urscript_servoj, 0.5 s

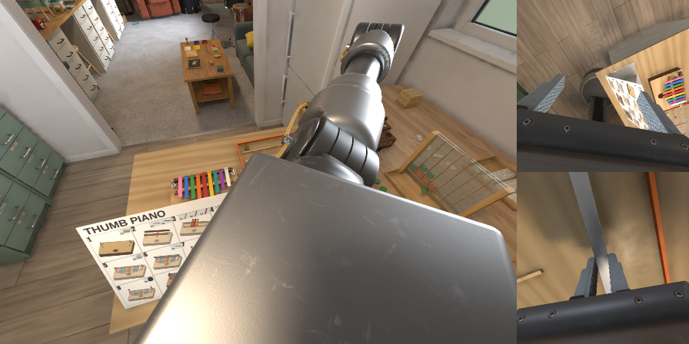R joints 24 98 -119 134 6 -36 52, 42 -480 840, 0 0 -100, -51 86 0, 17. L joints 128 -11 -143 43 -83 67 130, 624 108 1280, 0 0 -100, 0 -100 0, 110. Torso joints 810. Head -66 52. Camera 80 -69 1499, 25 -56 -79, -91 -41 0
servoj([0.4264, 1.7179, -2.0834, 2.3416, 0.1012, -0.6356, 0.9073]) # right
rq_move(215) # right
servoj([2.2284, -0.1910, -2.4974, 0.7592, -1.4463, 1.1751, 2.2624]) # left
rq_move(0) # left
set_torso([0.810])
set_head([-1.1529, 0.9063])

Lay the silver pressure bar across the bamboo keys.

servoj([0.5020, 1.8281, -1.6864, 2.3042, -0.4327, -0.4499, 1.1723]) # right
rq_move(255) # right
servoj([2.2285, -0.1877, -2.4908, 0.7614, -1.4488, 1.1687, 2.2611]) # left
set_head([-1.1510, 0.9063])
